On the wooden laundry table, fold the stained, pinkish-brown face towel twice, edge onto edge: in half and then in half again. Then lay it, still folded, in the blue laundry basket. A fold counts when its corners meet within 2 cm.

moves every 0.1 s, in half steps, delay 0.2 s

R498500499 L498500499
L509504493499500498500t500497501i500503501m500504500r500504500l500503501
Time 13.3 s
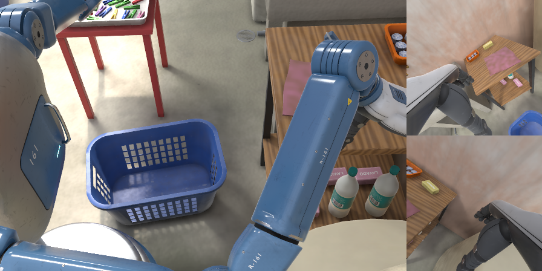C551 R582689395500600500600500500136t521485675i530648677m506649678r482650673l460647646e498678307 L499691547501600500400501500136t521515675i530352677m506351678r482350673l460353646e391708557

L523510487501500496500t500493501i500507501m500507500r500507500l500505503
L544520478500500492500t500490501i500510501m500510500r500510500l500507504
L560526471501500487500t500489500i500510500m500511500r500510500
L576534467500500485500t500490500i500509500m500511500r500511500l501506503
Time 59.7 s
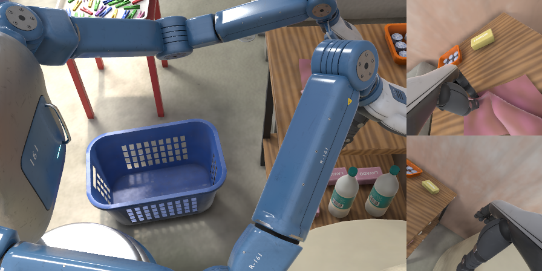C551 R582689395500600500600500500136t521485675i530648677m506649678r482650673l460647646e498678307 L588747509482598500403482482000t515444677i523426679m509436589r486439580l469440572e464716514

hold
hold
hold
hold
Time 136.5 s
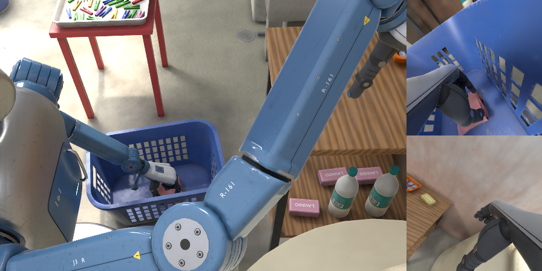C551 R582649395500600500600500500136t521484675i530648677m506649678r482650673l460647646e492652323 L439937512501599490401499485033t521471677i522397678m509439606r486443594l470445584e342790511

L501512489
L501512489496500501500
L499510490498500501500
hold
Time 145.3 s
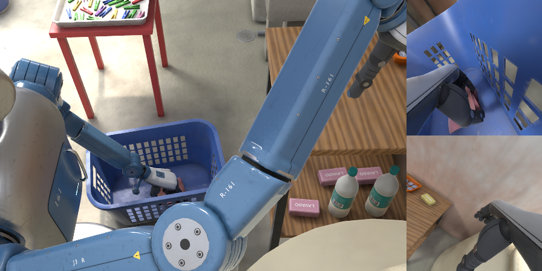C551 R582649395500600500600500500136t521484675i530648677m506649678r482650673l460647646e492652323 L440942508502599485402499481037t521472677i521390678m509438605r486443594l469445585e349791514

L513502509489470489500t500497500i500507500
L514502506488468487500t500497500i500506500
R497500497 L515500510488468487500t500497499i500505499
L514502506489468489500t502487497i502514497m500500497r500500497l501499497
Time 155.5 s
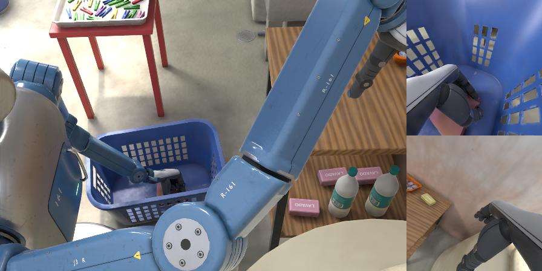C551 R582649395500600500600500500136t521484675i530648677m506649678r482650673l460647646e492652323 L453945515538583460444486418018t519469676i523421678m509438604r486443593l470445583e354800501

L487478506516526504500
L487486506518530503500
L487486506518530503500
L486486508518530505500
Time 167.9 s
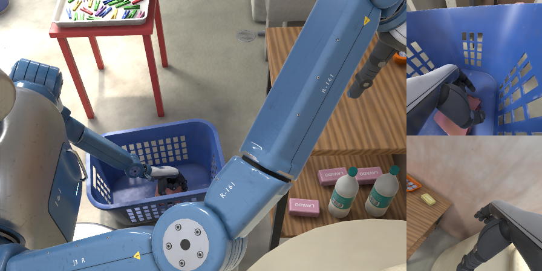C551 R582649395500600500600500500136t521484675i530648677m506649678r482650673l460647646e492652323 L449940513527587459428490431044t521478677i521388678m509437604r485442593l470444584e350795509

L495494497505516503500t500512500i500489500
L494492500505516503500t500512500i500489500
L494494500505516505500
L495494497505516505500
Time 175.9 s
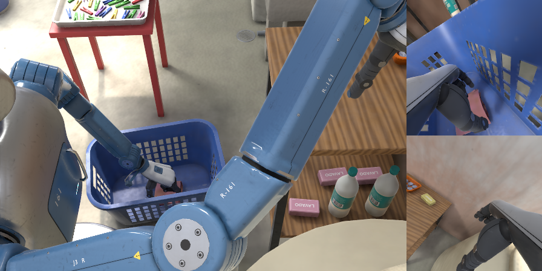C551 R582649395500600500600500500136t521484675i530648677m506649678r482650673l460647646e492652323 L437938510501599486400501503071t521497677i521370678m509438605r486443593l470444585e358781530

L489496505500498515500
L484498509500496521500
L480500512500496521500
L479506508501496518500
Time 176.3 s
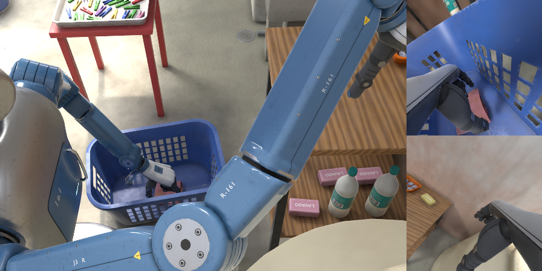C551 R582649395500600500600500500136t521484675i530648677m506649678r482650673l460647646e492652323 L436937511497599486400497503074t521499677i521368678m509438605r486443594l470444585e357781530

L485510506500494516500
L492516500499496513500
L498518501
L499516504
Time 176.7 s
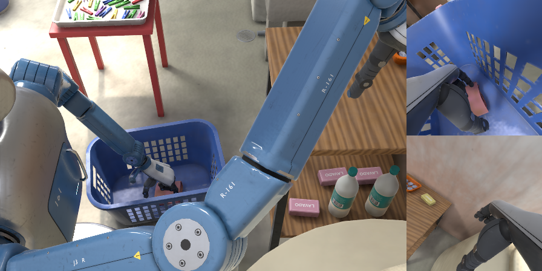C551 R582649395500600500600500500136t521484675i530648677m506649678r482650673l460647646e492652323 L431938512484598486401484499074t521499677i521368678m509438605r486443594l470444585e357780531

L500510508502500499500
L503504510
L503502510
L503500512
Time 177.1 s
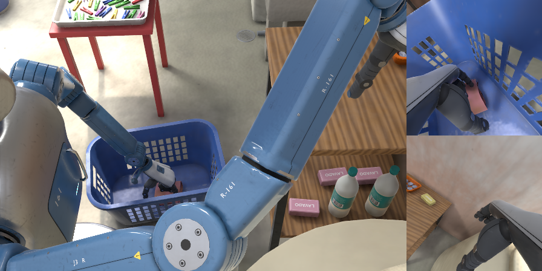C551 R582649395500600500600500500136t521484675i530648677m506649678r482650673l460647646e492652323 L431941513481597485402481498074t521499677i521368678m509438605r486443594l470444585e361781531

L503500512
L503498510
L502496508
L502490501
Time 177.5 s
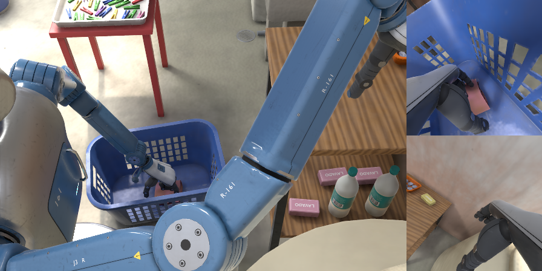C551 R582649395500600500600500500136t521484675i530648677m506649678r482650673l460647646e492652323 L431941515482597486402481498074t521499677i522368678m509438605r486443594l470444585e363780532

L501482498
L502478491
L500478479
L501484466
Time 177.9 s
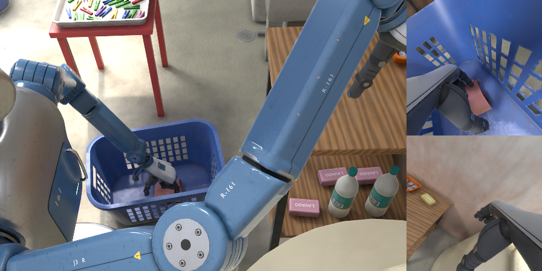C551 R582649395500600500600500500136t521484675i530648677m506649678r482650673l460647646e492652323 L432939516482597486402481498074t521499677i522368678m509438605r486443594l470444585e362779533

L502492460
L503502460
L501510466
L502510479
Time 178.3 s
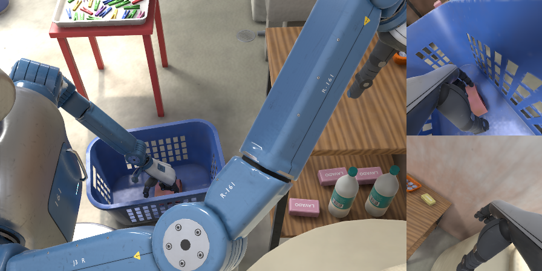C551 R582649395500600500600500500136t521484675i530648677m506649678r482650673l460647646e492652323 L432936510482597486402481498074t521499677i522368678m509438605r486443594l470444585e353781529

L501508489500500500500
L501502498
hold
hold
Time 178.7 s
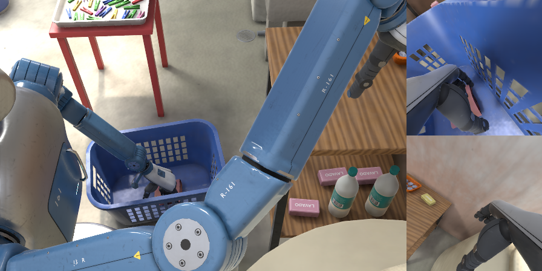C551 R582649395500600500600500500136t521484675i530648677m506649678r482650673l460647646e492652323 L433938506481597486402481498074t521499677i522368678m509438605r486443594l470444585e351784524

L505500503497494497500t500496500i500503500
L510498506495486495500t500493500i500506500
L513498509492482494500t500490500i500509500
L510500508492482494500t500489500i500510500
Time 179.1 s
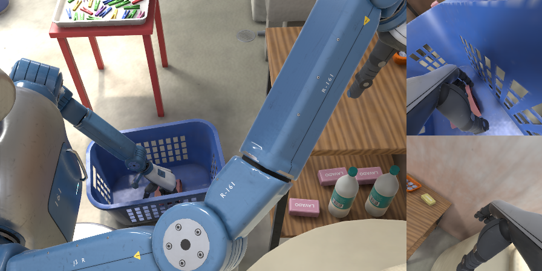C551 R582649395500600500600500500136t521484675i530648677m506649678r482650673l460647646e492652323 L433938506482597485402482497073t521498677i522369678m509438605r486443594l470444585e352784524

L511500509494484493500t500489500i500511500
L510498508494484493500t500489500i500511500
L512498507492484494500t500490500i500511500
L510500508492484494500t500490500i500511500
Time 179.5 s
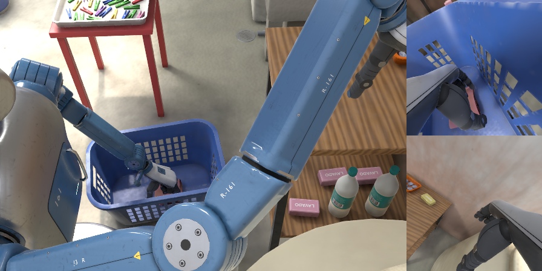C551 R582649395500600500600500500136t521484675i530648677m506649678r482650673l460647646e492652323 L436937507488597478402485486054t521485677i522381678m509438605r486443594l470444585e352784524

L511500509495482495500t500491500i500511500
L508500508495482495500t500491500i500511500
L510500506492484494500t500491500i500511500
L512500507492484494500t500490500i500511500
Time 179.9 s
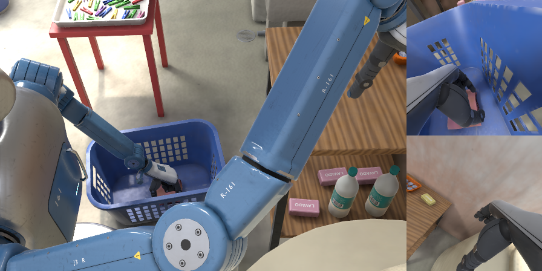C551 R582649395500600500600500500136t521484675i530648677m506649678r482650673l460647646e492652323 L439937508495596471404488475035t521473677i522395678m509438605r486443594l470444585e352784524

L510500508494484493500t500490500i500511500
L508502506494482493500t500489500i500506500
L508502508494482493500t500500499
L510504506494484493500t500494498i501509497m500500498r500500499l500500498
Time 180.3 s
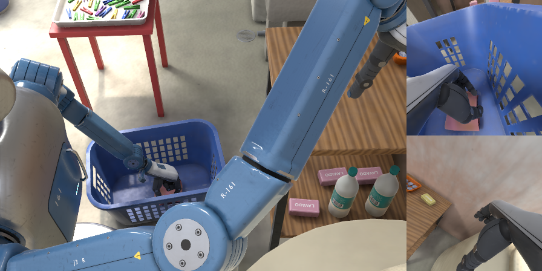C551 R582649395500600500600500500136t521484675i530648677m506649678r482650673l460647646e492652323 L441936509503594466407490465017t522461677i522409679m509438605r486443594l470444585e353785524

L509506504495486491500t499500500i500502500m500500501r500501500l500501500
L509506504495486489500t500498501m500500501
L509506502495484489500t500499501i499497501m500500501r500500501l501500501
L510508506497484488500t501495499i501506498m500500499r500499499l501499499
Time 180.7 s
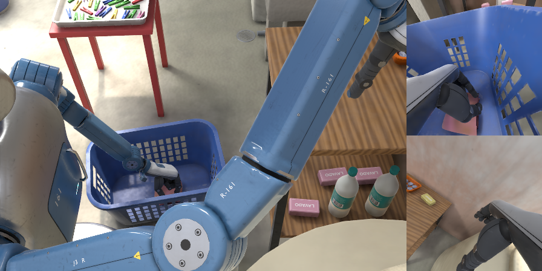C551 R582649395500600500600500500136t521484675i530648677m506649678r482650673l460647646e492652323 L444937511512592463411493455006t521455676i523416677m509438604r486443593l469444584e354786523

L509510502497486488500t500498500i499500500m499500500r500499500l501500500
L509510504497486488500i500498500
L509510502496486487500r500500501l500500501
L508510500496486487500
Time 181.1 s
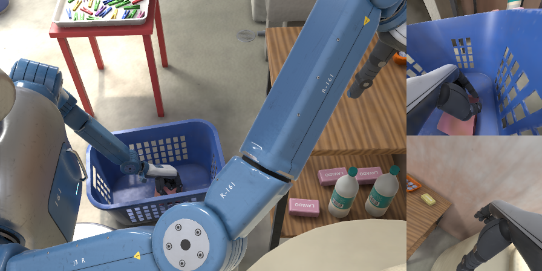C551 R582649395500600500600500500136t521484675i530648677m506649678r482650673l460647646e492652323 L446938511523589461416498446004t522453676i523417677m509438605r486442593l470444584e355788520

L509510502497484488500m501500500
L509510502497484488500
L509512502497486488500
L509510502497486488500
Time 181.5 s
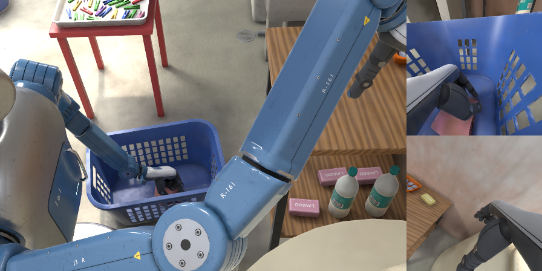C551 R582649395500600500600500500136t521484675i530648677m506649678r482650673l460647646e492652323 L449940512535585461422503437006t521454677i523414678m508438606r486442594l470444585e357792516

hold
L502502499
hold
hold
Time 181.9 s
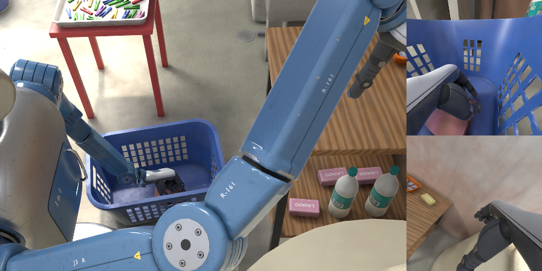C551 R582649395500600500600500500136t521484675i530648677m506649678r482650673l460647646e492652323 L451941512544582462428507431007t521454677i522413678m509438606r486442594l470444585e359796511

L502506499498496501500
L502510501497494503500
L502516501495492505500
L501518504495492505500
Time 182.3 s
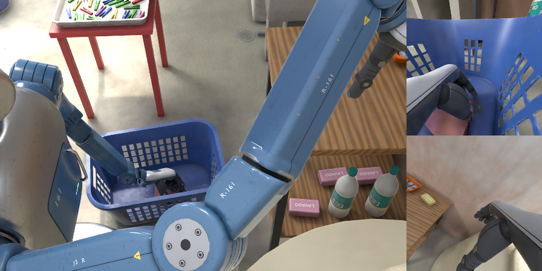C551 R582649395500600500600500500136t521484675i530648677m506649678r482650673l460647646e492652323 L451942512544581462429506429007t521454677i522413678m509438606r486442594l470444585e360796511

L501518502495494505500
L501516504
L502516506501498502500
L501514504
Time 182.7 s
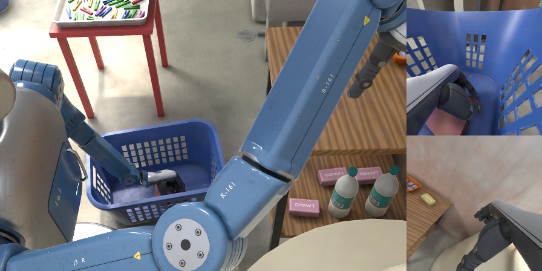C551 R582649395500600500600500500136t521484675i530648677m506649678r482650673l460647646e492652323 L452945513543582461433501426007t521454677i522413678m509438606r486442594l470444585e362798509

L499510502
L500506500
L500504500
hold
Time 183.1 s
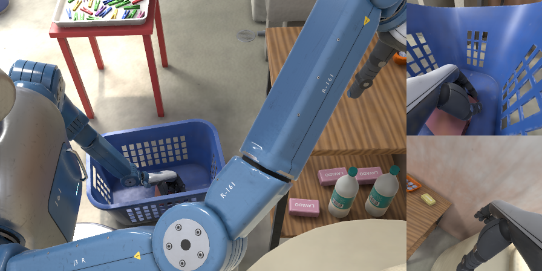C551 R582649395500600500600500500136t521484675i530648677m506649678r482650673l460647646e492652323 L452948514543582462433501426007t522454677i522413678m509438606r486442594l470444585e365799508

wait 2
L500502500
hold
L500502500
Li499500501
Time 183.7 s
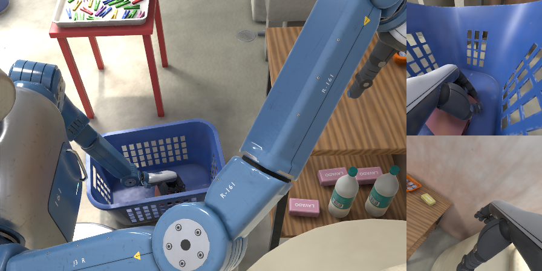C551 R582649395500600500600500500136t521484675i530648677m506649678r482650673l460647646e492652323 L452948514543582462433501426007t522454677i523413678m509438606r486442594l470444585e366799507

L500502500t499501500
hold
L500504500t498501500
Lt498500500
hold
L498502499
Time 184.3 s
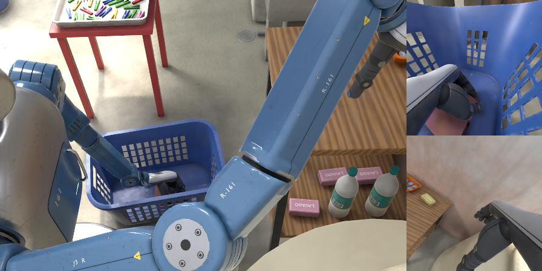C551 R582649395500600500600500500136t521484675i530648677m506649678r482650673l460647646e492652323 L452948514543582462433501426007t522454677i522414678m509438606r486442594l470444585e366800507

Li500499500
hold
Li500499500
L498502501499500502500
L499504502495500505500
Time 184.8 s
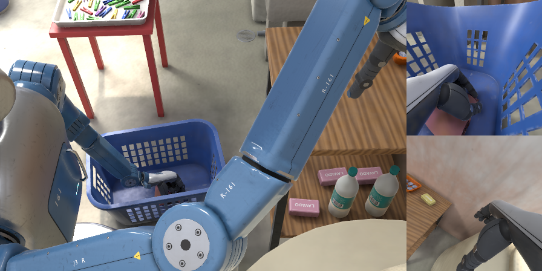C551 R582649395500600500600500500136t521484675i530648677m506649678r482650673l460647646e492652323 L452948514543582462433501426007t521454677i522414678m509438606r486442594l470444585e366800507

L501504502493500506500
Li499498500
hold
Li499498500
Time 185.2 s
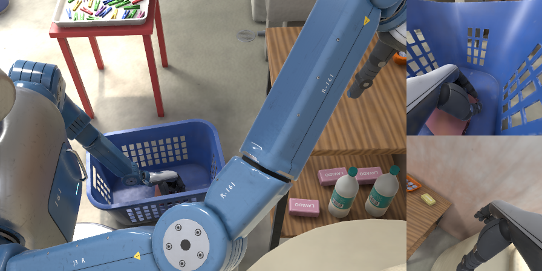C551 R582649395500600500600500500136t521484675i530648677m506649678r482650673l460647646e492652323 L452949514541582459433496426007t521454677i522414678m509438606r486442594l470444585e367799508

hold
Li499498500
Lt499500500
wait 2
Lt500496500i500501501
L498504501500498500500t500495500i500503501
L498504501500496500500t500495500i500504500
L498504499500496500500t500495500i501506500
L497504497500496500500t500495498i501506498m499500499l500500499
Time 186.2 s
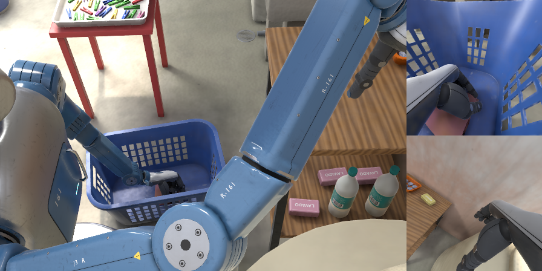C551 R582649395500600500600500500136t521484675i530648677m506649678r482650673l460647646e492652323 L452949514541582460434496425003t522451677i522416678m509438606r486442594l470444585e367799509

L497504497500494500500t501486495i503515495m500500496r500500496l500500497
Lt502477491i504523491m500501495l501500496
L499504498t502477492i504521492m500500495r500500496l501499496
L500502500500498500500m500500495r499500496l501499496
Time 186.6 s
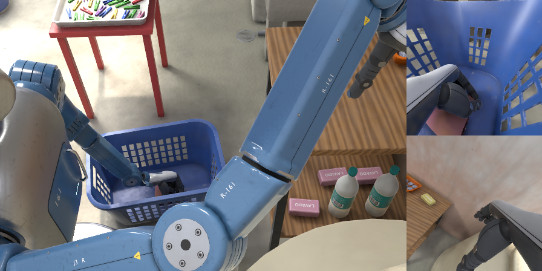C551 R582649395500600500600500500136t521484675i530648677m506649678r482650673l460647646e492652323 L451949514542582461437496423000t523443675i524425676m509438603r486442592l470444583e365799507

Lm500500495r499500496l501499496
Lt501483494i501516493m500500496r500500496
Lt500485495i500515494m500500496r500499496l500499497
Lt500487496i500513495m500500496r500499496l500499497
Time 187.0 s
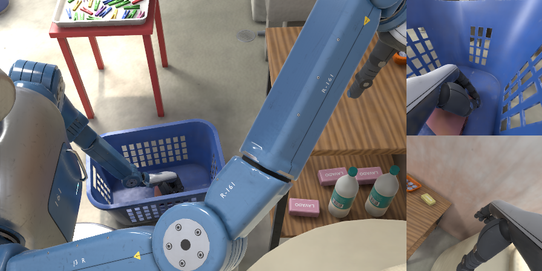C551 R582649395500600500600500500136t521484675i530648677m506649678r482650673l460647646e492652323 L451949514543582461437496422000t523441675i526426676m509438597r486443587l470443578e365800506

Lt501489496i501511496m500500496r500499496l500499497
Lt501492497i501509497m500499496r500499496l500499497
L500498500t500494498i500506498
L500494500t500496499i500504499m500498498r499498498l500499498
